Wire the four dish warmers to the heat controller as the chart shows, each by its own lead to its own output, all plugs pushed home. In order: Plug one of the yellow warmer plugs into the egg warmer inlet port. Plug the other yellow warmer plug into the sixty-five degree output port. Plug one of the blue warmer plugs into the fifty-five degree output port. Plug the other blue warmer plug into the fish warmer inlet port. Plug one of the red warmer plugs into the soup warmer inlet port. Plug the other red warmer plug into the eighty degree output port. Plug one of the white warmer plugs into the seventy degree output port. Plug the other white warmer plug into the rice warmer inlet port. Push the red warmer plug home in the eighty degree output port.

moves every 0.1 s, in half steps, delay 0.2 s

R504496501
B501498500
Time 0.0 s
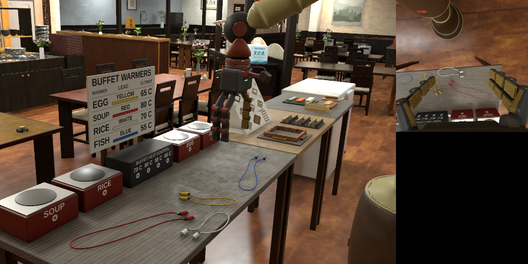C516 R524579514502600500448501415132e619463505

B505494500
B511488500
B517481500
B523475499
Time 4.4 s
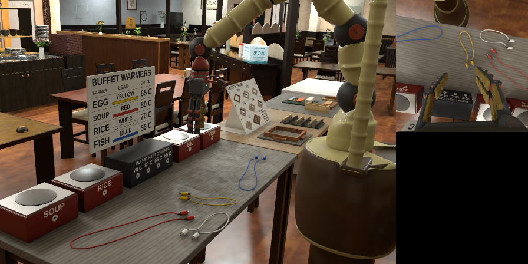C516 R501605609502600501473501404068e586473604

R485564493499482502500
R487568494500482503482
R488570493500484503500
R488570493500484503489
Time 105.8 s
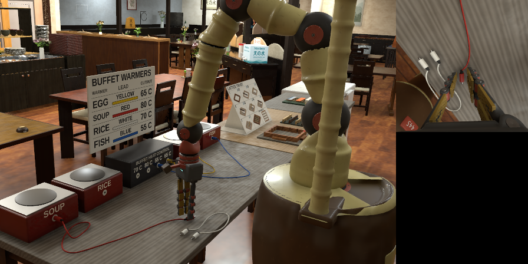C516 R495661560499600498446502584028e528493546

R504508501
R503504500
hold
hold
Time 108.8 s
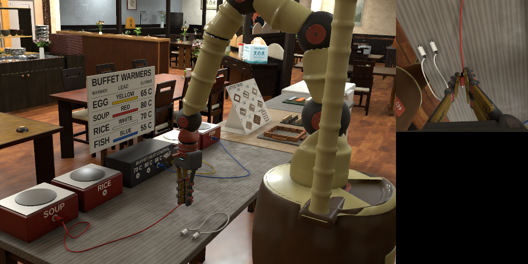C516 R493652568500600498426501568012e534487548

R492486545501460498500
R490488546502460501500
R492492545500462500500
R490492544500462500500
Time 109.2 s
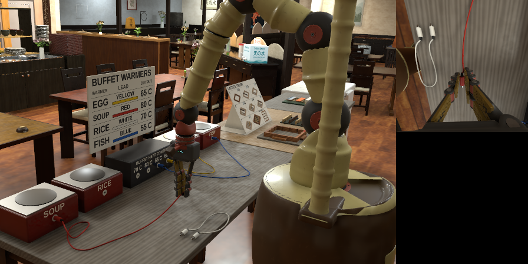C516 R491649577500600498411501545012e535487552

R487494544502462501500
R487496544502462501500
R490496546502462501500
R493496546500460500500
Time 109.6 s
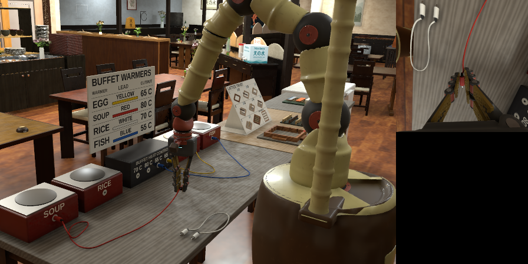C516 R488649586501600498402501520012e534488557

R496500546500460500500
R493502546502462501500
R490502546503462500500
R490504544503462500500
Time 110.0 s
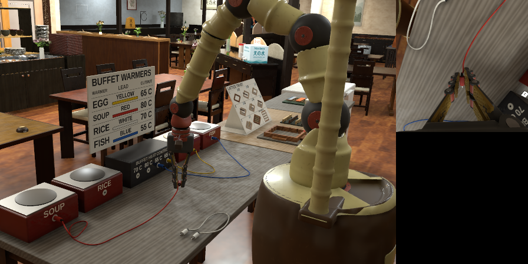C516 R486649595501600498400501493012e533491562

R487502544500462500500
R487500544500462500500
R485498547500462500500
R485500547502462501500
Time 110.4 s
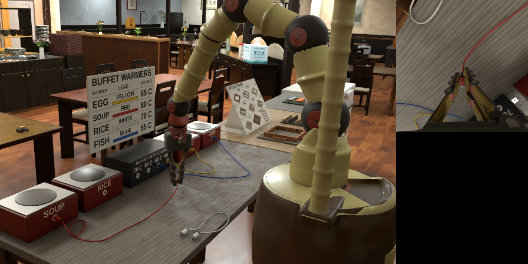C516 R483650604502600499406501467012e532494567

R483502549502462501500
R483504549502460501500
R482504550500460500500
R481504554502462501500
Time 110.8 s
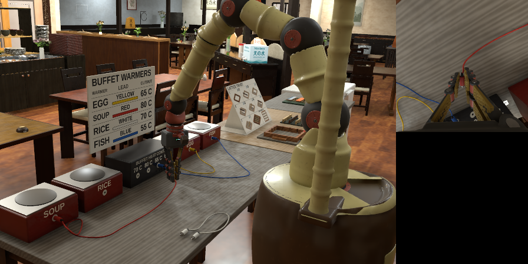C516 R480651613502600499418501443012e530498572

R477504556502462501500
R473506555502464501500
R465504552502468501500
R465506546503472500500
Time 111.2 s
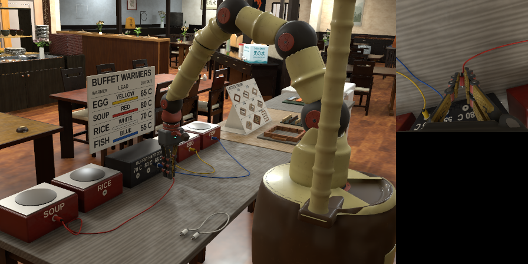C516 R475653624502600500436501423012e527504578

R467504537503478500500
R470504530502484501500
R477502522500490500500
R482502516
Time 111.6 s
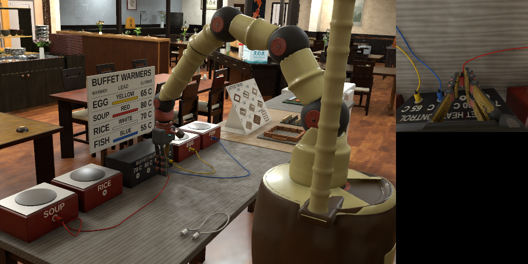C516 R468654632502600501449502414012e524510582

R487500510502498501500
R492502504
hold
hold
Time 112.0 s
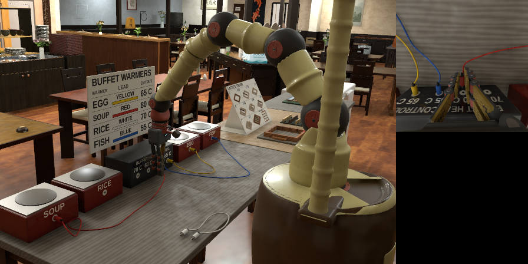C516 R465655635502600501452502412012e522513583

hold
R501496498
hold
R500496497498500499500
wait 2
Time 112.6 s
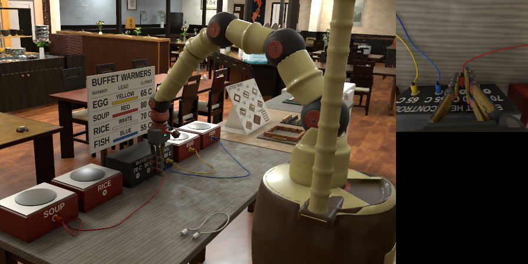C516 R464655635502600501452502413012e522513583

hold
hold
R500496500500498503500
R499496502
R496496502
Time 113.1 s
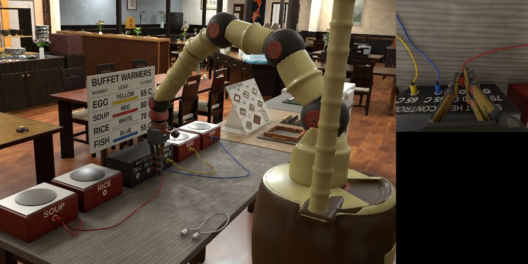C516 R464655634502600500452501412012e522513583

R493496505502498501500
R491496505
R491496505502498501500
R492496504
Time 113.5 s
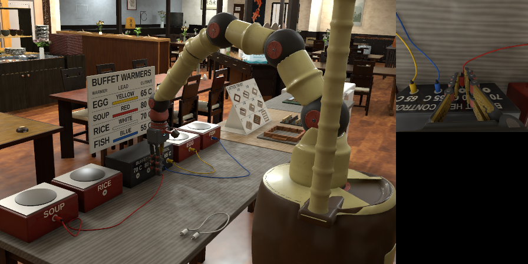C516 R463655635501600501453501412012e521514583

R493496505
R493496505
R495496503
R496496502502498501500
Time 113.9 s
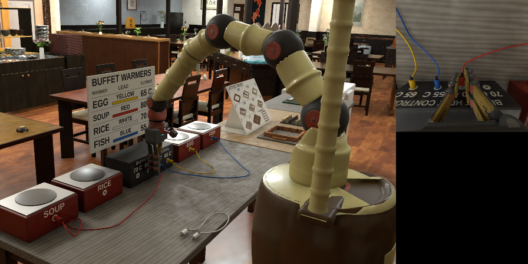C516 R461655636501600501453501412012e521515584

R496496502
hold
hold
hold
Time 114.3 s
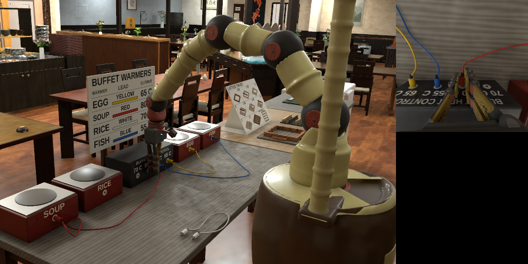C516 R461655637501600501454502411012e520515584

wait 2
R497494500
R496492502500500503500
R493494502
R492494504
R491494505
R488494505502500504500
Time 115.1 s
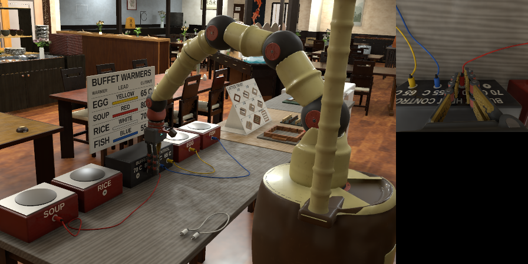C516 R460655637501600501454501411012e520515584

R486494507
R486494507
R489494504503500503500
hold
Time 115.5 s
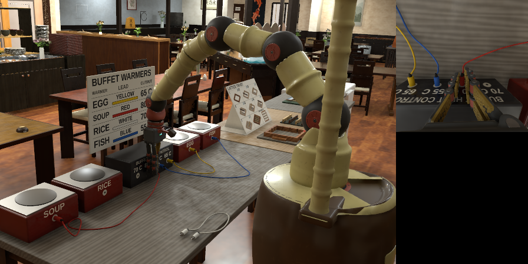C516 R459655638500600501454501411012e520516585

R491494505
hold
hold
R492494504
hold
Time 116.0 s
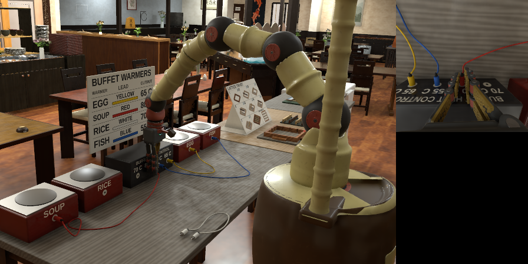C516 R459655637500600501454501411012e520516584

R493494502
R494494501
R497494500
R498494499500500500500
R501494498
R503494497
R504494498
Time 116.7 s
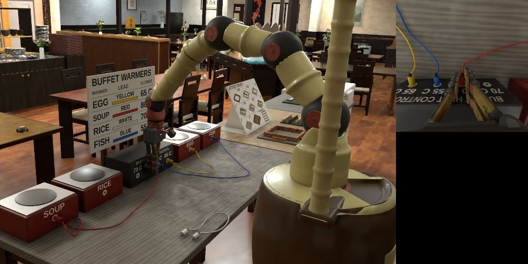C516 R459655637501600501454501411012e520516584

R505494497
hold
hold
R505494497500500500515
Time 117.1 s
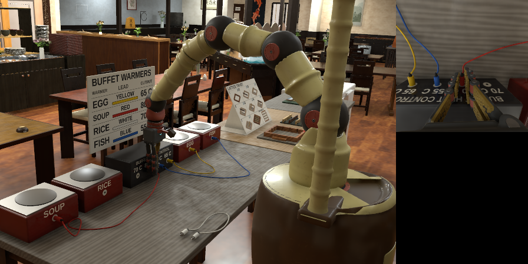C516 R459655637500600501454501411012e520515584

hold
hold
hold
hold
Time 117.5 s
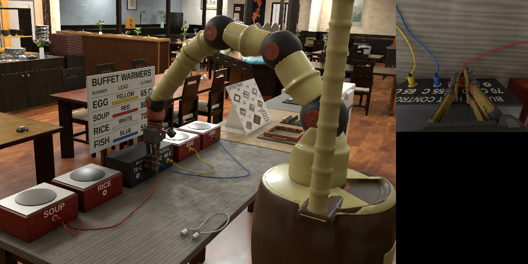C516 R460655637500600501454501411016e520515584

hold
hold
hold
hold
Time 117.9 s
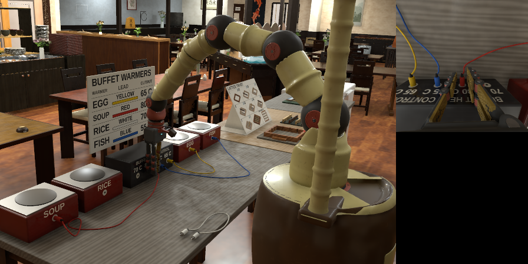C516 R460655637500600501454501411028e520515584

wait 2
R501492498
R503488500
R505478497
R511468493498498499500
